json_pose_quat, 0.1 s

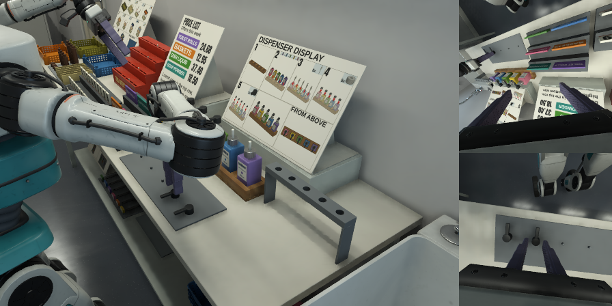R 345 -258 864, 0 0 -100, 30 96 0, 38. L 540 174 1090, 21 -60 -77, 41 77 -48, 128. Base. Camera -177 -895 1445, 66 55 -51, 64 -77 0
{"right": {"position": [0.345, -0.258, 0.864], "rotation": [0.000, -0.149, -0.989, 0.000], "gripper": 0.038}, "left": {"position": [0.540, 0.174, 1.090], "rotation": [0.168, 0.171, 0.926, -0.291], "gripper": 0.128}, "base": [0.000, 0.000, 0.000]}

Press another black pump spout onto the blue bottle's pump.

{"right": {"position": [0.345, -0.258, 0.859], "rotation": [0.000, -0.147, -0.989, -0.001], "gripper": 0.041}}
